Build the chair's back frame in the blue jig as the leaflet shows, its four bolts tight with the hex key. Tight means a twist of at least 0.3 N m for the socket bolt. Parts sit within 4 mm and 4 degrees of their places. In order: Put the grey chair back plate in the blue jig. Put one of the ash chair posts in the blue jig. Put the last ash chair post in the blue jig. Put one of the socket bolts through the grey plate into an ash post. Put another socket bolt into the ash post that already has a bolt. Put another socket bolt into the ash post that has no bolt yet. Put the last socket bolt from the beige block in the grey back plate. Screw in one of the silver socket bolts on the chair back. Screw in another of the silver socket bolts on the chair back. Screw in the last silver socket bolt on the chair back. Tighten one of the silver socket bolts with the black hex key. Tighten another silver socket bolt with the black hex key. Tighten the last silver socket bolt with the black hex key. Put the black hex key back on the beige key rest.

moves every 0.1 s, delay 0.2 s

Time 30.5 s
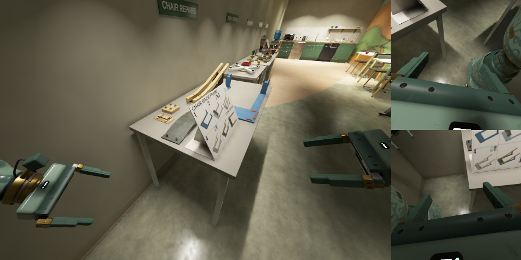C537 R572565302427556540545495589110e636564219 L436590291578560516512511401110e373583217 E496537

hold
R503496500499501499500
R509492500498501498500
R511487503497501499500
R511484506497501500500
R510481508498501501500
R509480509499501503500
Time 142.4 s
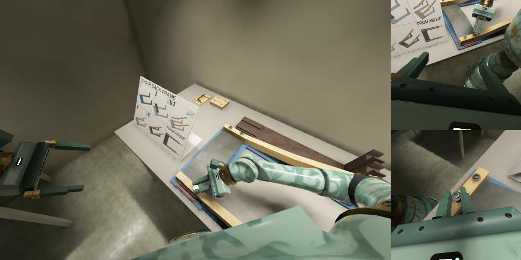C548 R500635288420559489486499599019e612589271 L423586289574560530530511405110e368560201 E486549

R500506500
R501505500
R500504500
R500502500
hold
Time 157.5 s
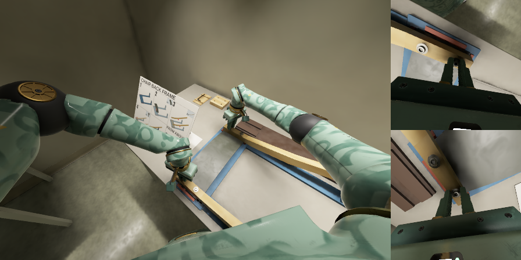C548 R553638372501600499416500445019e584570309 L487636301499600500410499543012e433536290 E486549

R499499499500443500488 L500500499500442500500
R500500499500442500500 L500500500500442500500
R500500499500442500500 L500500500501441501500
R500500499499442500500 L500500500501441501500
R500500499499442500500 L500500500500442501500
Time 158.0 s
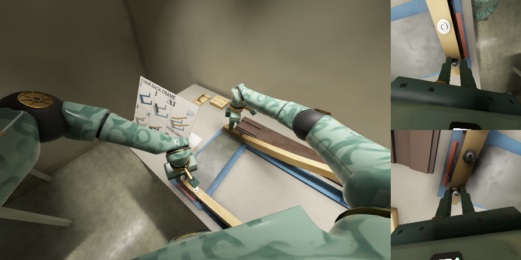C548 R553638372501600500505500400020e585566310 L487637300499600499418498442019e429542289 E486549

R500500499500442501500 L500500500500442500500
R500499499500442501500 L500500500501441500500
R500499499500443500500 L500500500501441501500
R500499499500442500500 L500500500500441501500
R500499499500442500500 L500499500501441500500
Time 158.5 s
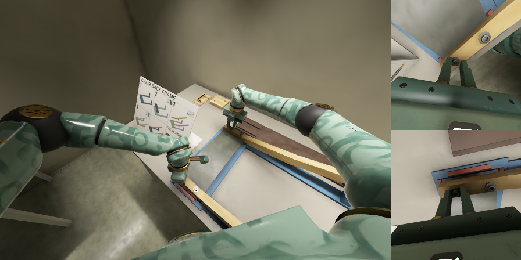C548 R553638372500600500589499455020e585563311 L487637300499600499512500401019e425549287 E486549

R500499499500442500500 L501499500501442500500
R500499500499443500500 L500500500500442501500
R500499499499442500500 L500500500500442501500
R500500500500442501500 L500499500501442501500
R499500499500443501500 L500499500501442500500
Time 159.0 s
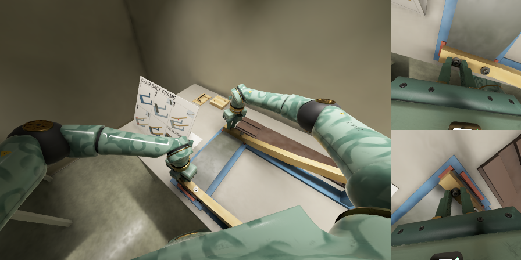C548 R553638372501600499583500556020e585560312 L486637300498600499593501464019e422558285 E486549

R499499499500443500500 L501500499501442500500
R499500499500442500500 L500500499500442500500
R499500499499441501500 L500499500500441500500
R500499499499446500500 L500499500501445500500
R500499499500465500500 L500500500501465501500
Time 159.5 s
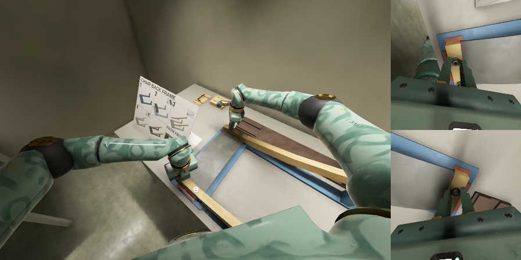C548 R553638372501600500491500600020e585557313 L486637300499600499577502564019e420567281 E486549

L500500500500488500500
L501499500500498500500
L500499499
hold
R499500499499504500490 L500500499500504500490
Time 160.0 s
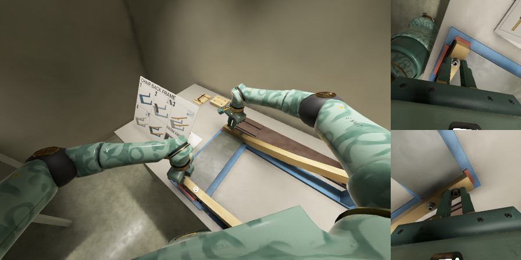C548 R553638372501600500452500588020e585556313 L487637300498600499544501590019e420570280 E486549

R499500499500524500500 L500500499500524500500
R500499499500545500500 L500500499500546500500
R500499498500556500500e502508497 L500500499500557500500
R500500499500559500500 L500500499500559500500
R500500499500558500500 L500500499499558500500
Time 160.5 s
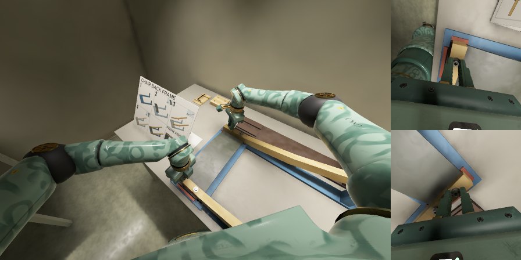C548 R553638373501600500493500600019e585558313 L487637300498600500578502562012e420565282 E486549

R499499499500559500500 L500500499499559500500
R499499499500559499500 L500500499500559500500
R500499499500559499500 L499500498500559500500
R500499499501558500500 L499500498500559500500
R500499499501558500500 L499500498500559500500
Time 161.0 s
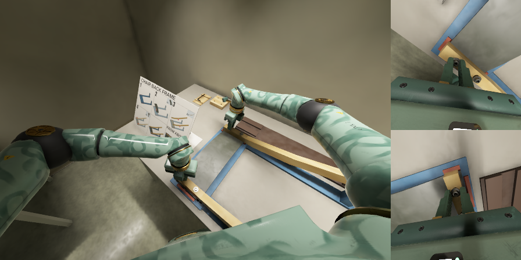C548 R553638372501600499584500555019e585561312 L487637301498600499592501461012e423555286 E486549

R500499499500558499500 L499500498499558500500
R500499500500558499500 L499500498499558500500
R500499500500558500500 L499500498499558500500
R500499500500557500500 L499501498500558500500
R500499500500557499500 L498501498500558500500
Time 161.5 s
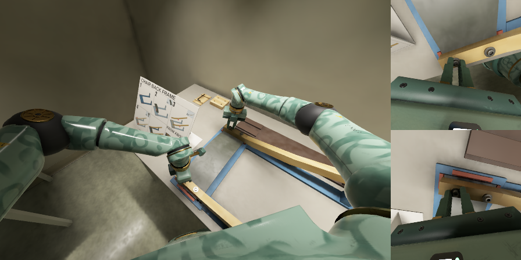C548 R553639372500600499588499453019e585564311 L487637301499600500509500400012e427546288 E486549

R501499500500557499500 L498501498499558500500
R501499500500557499500 L498501498499558500500
R501499499500558499500 L498501498499559500500
R501499499500558499500 L498501498500558501500
R501499499500558500500 L498501498500558501500e506493501
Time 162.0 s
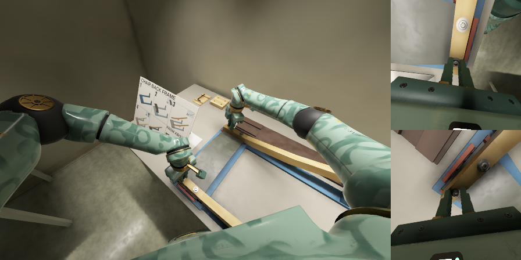C548 R552639372500600499503499400019e584567310 L487637301499600500417499444012e431540289 E486549

R501499499501558500500 L498501498500558500500
R501499499500554499500 L498501498499555500500
R501499499500534499500 L498501498499534501500
L498501498500513501500
R500499499500502500500
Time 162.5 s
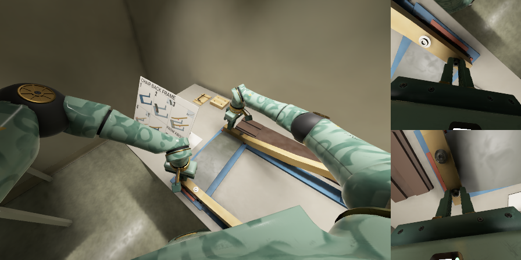C548 R553639372500600500415500447019e584570309 L487637301499600499410500544012e434536290 E486549

hold
L500499499500500500500
hold
hold
hold
R500499499500476500500 L499500498499475501515
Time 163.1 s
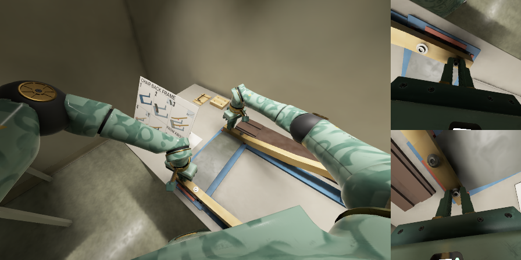C548 R553639372500600500414500448019e584570309 L487637301499600500411499546012e434536290 E486549

R500499499500453500514 L499500498499451501507
R500499499500443500500 L499500498500442501500
R500499499500442500488 L500500499501441501500
R500499499500442500500 L500500500501441501500
R500500499500443500500 L500500500500442501500
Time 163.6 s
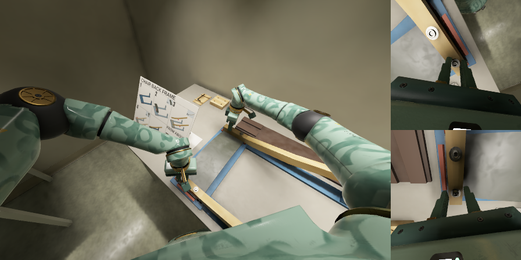C548 R553638372500600500474500404031e585567310 L487637300498600499404498471019e431539290 E486549

R500499499500442500500 L500500500500441500500
R500499499500442500500 L500500500501441500500
R500500499499441500500 L500500500501441501500
R500500499500442500500 L500500500500442501500
R500500499500443500500 L500500500500442500500
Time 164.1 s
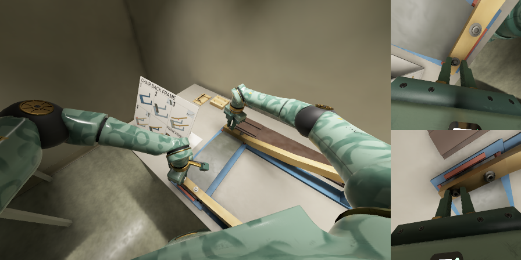C548 R553638372500600499578499438020e585564311 L487637300498600499490499400019e427546288 E486549

R500500499500442500500 L500500500501441500500
R500500499500442500500 L500499500501442501500
R500499499500443500500 L500499500500442501500
R500500499500442500500 L500500500500441500500
R500500499500443500500 L500500500501442500500
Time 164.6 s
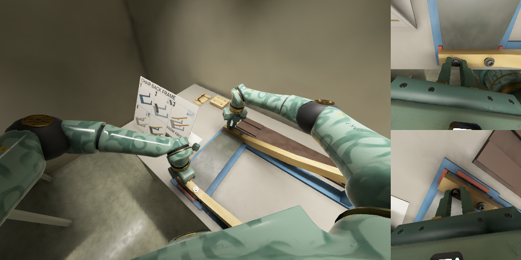C548 R553638372501600500596499528020e585561312 L486637300498600499577501436019e423554286 E486549

R500500499499442500500 L501499499501442501500
R500500499499442500500 L501499500500442501500
R499500499499441501500 L500500500500441500500
R499500499499443501500 L500500500501442500500
R499500499500442500500 L500499500501441500500
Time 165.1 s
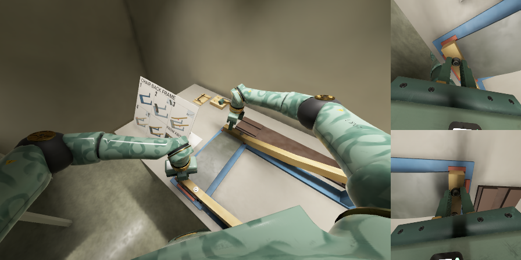C548 R553638372501600500523500597020e585558313 L486637300498600499593502537019e420563283 E486549

R499500498500447500500 L500499500500446500500
R499500498499465500500 L500500500500465500500
L500500499500487501500
hold
hold
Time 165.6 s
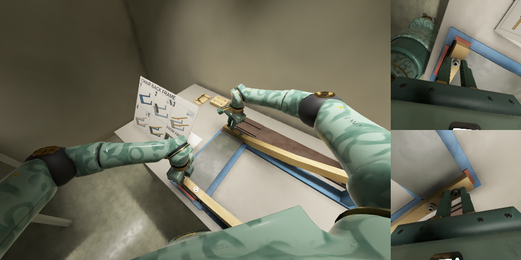C548 R553638372501600500452501588020e584556314 L487637300498600499544502590019e420570280 E486549

hold
hold
hold
R500499499500500501500 L500499499
hold
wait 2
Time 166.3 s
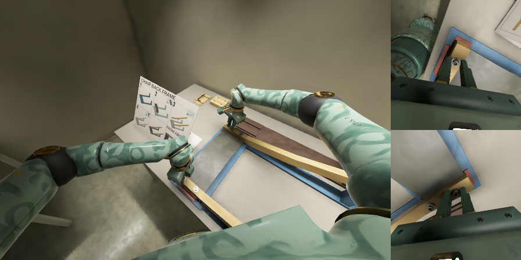C548 R553638372500600500451500587020e584556313 L487637300498600499544502590019e420570280 E486549

R500500499500524500490 L500500499500524500490
R500500499500548499500 L500500499500548500500
R500499499500557499500 L500500499500557500500
R500499499500558500500 L500500499500558499500
R500499499500559500500e502508497 L500499499500559499500
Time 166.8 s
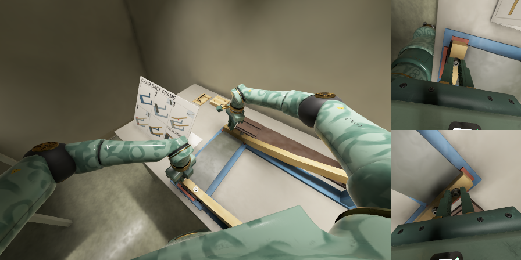C548 R553638373501600500503500600019e584557313 L487637300498600499584502554012e421564282 E486549

R500499499500558500500 L500499498500558500500
R500499499500558500500 L499499498500559500500
R500499499500557500500 L499500498500558500500
R500499499500558499500 L499500498500558500500
R500499499500558499500 L499500498499558500500
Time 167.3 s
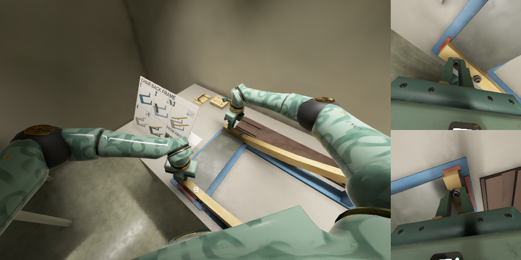C548 R553638372500600499584500554019e585561312 L487637300499600500592501460012e422555286 E486549

R500499499501559499500 L500500498499559500500
R500499499501557499500 L500500498500558500500
R500499499500558500500 L500500498500559500500
R500499499500558500500 L500500497499559500500
R500499499500558499500 L500500497499559500500
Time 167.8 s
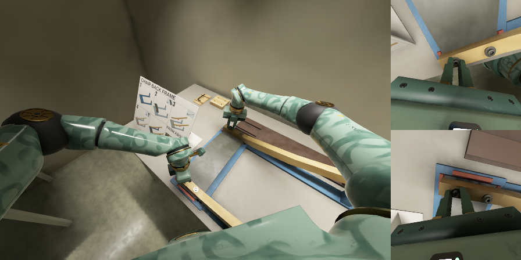C548 R553638372500600500583500444019e585563311 L487637301499600500499500400012e427546288 E486549

R500499499500557500500 L499500497499558500500
R500499499500558500500 L499500497499558500500
R500499499500557500500 L499500496499558500500
R500499499500557499500 L499500496499558500500
R500499499500557499500 L499500496499558500500
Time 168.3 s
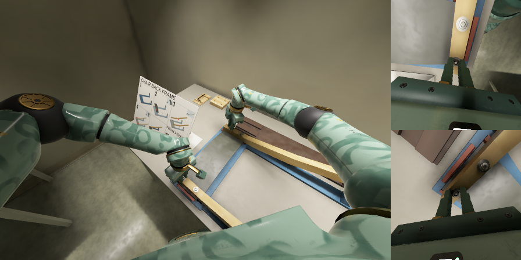C548 R553639372500600500502500400019e585566310 L487637301499600500417499445012e431539289 E486549

R500499499500558500500 L498500497499559500500
R500499500501554500500 L498500497499555500500
R500499499501535500500 L498500497499535500500
R500498499500513500500 L498500497499512501500
hold
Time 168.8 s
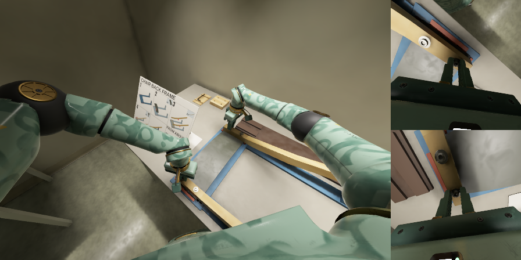C548 R553639372501600500417500444019e584569309 L487637301499600500409499541012e434535290 E486549

hold
L500499499500500500500
hold
hold
hold
R500499499500476500500 L499500498500475501507
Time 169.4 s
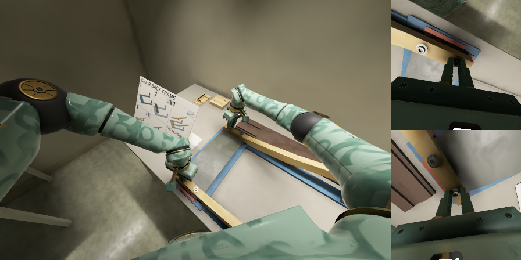C548 R553639372500600499414500448019e584569309 L487637301499600500411499546012e435535290 E486549

R500499499500453500514 L499500497500451501500
R500499499500443500500 L499500498500442501500
R500499499500442500495 L499500500500442501500
R500499499500443500500 L500500500500442501500
R500499500500443500500 L500500500501441501500
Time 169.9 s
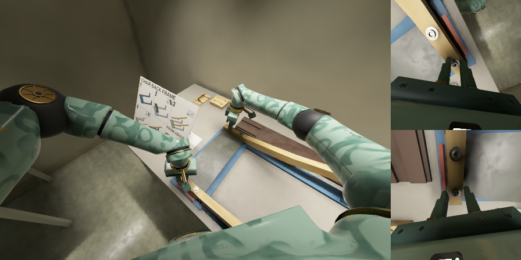C548 R553639372501600500484500401020e585567310 L487637300498600499408498461019e432538290 E486549

R500499499499443500500 L500500500501442500500
R500499499499442500500 L499500500501442500500
R500499499500442500500 L500500500500442501500
R500499499500442501500 L500499500500441501500
R500500499500442501500 L500499500501441501500
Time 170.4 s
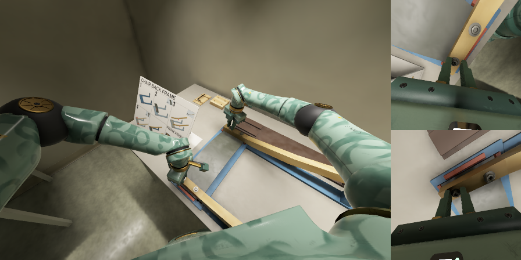C548 R553638372501600500571499430020e585563311 L487637300498600499480499402019e428544289 E486549

R500500499500442500500 L500500500501441500500
R500500499500442500500 L501500499501442500500
R500500499499442500500 L500500499500442501500
R500500499500443500500 L500499500500442501500
R500500499500443500500 L500499501501442500500
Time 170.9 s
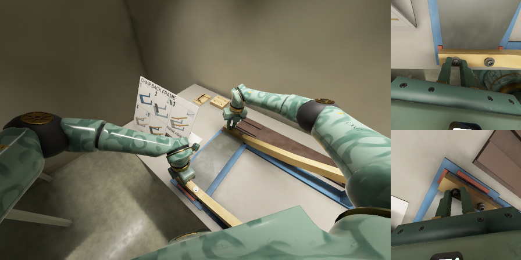C548 R553638372501600500596500528020e585560312 L487637300498600499577501436019e424552287 E486549

R500500499500442500500 L501500500501441500500
R500499499499443500500 L501500499501442500500e497514495
R500499499499442501500 L500499500500441501500
R499500499499442501500 L500499500500442501500
R499500499500443500500 L500500500501442500500
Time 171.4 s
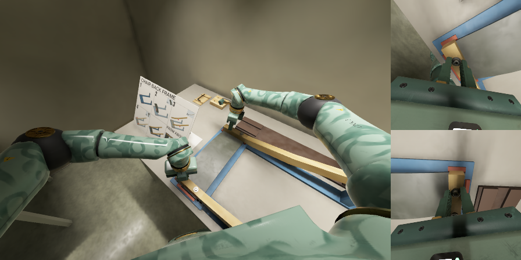C548 R553639372501600500523500597020e584558313 L487637300498600499593502537019e421560284 E486549

R499500498500447500500 L500500500501446500500
R500500498499466500500 L500500499500465500500
R500500498499487500500
L500499499
hold
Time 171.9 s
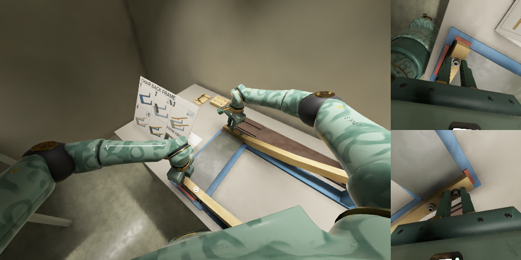C548 R553639373501600500452501588020e584556314 L487637300499600499544501590019e420567281 E486549

R500499499500505500490 L500500499500504500490
R500499499500524500500 L500500499500524500500
R500499499500545500500 L500500499500546500500
R500499499500556500500 L500500499500557500500
R500499499500559500500 L500500498500558500500
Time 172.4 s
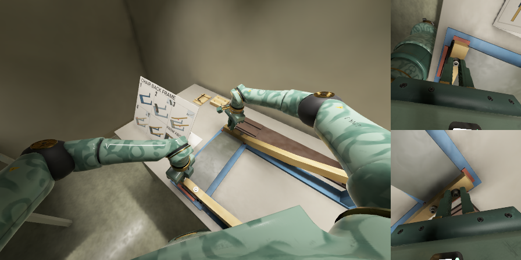C548 R553639372501600500482500598019e584557313 L487637300499600499571502570012e420564282 E486549

R500499499500559500500e502508498 L500500498500558500500
R500499499500559500500 L499500498500559500500
R500499499500559500500 L499500498499559500500
R500499499500558499500 L499501498499558500500
R500499499500558499500 L499501498500558500500
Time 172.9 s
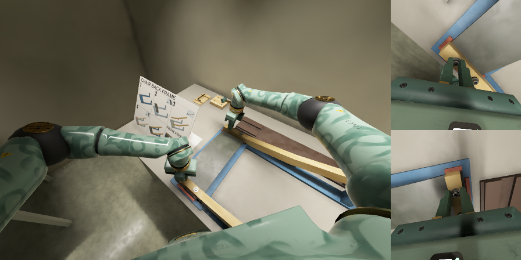C548 R553638372500600499584500554019e585560312 L487637300499600499592501460012e423554286 E486549

R500499499501558499500 L499501498500558500500
R500499499501558499500 L499501498500559500500
R500499499500557500500 L499501498499558500500
R500499499500558500500 L499501498499559500500
R500499499500558500500 L500501498500559500500
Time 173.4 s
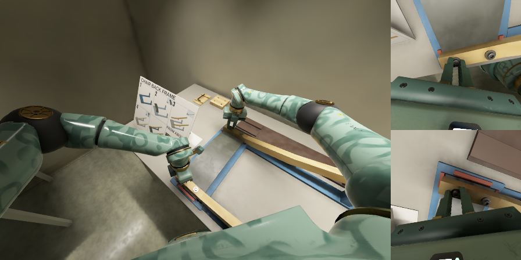C548 R553639372500600500588499453019e585562311 L486636301498600499509499400012e427546288 E486549

R500499499500557500500 L501501497500558500500
R500499499500557499500 L501501496499558500500
R500499499500558499500 L500501496498558500500
R500499499500558500500 L500501495498558500500
R500499499500558500500 L500502495499559500500
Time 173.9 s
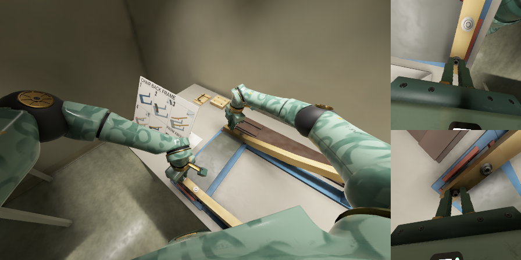C548 R553639372501600500513499401019e585565310 L487636301498600500424499435011e431539289 E486549

R500499499500558500500 L499502495499559499500
R500499500501558500500 L499502495498559500500
R500499500500554499500 L498502495498555501500
R500499500500534500500 L498502495499535501500
R500499500501513500500 L498502496499513500500
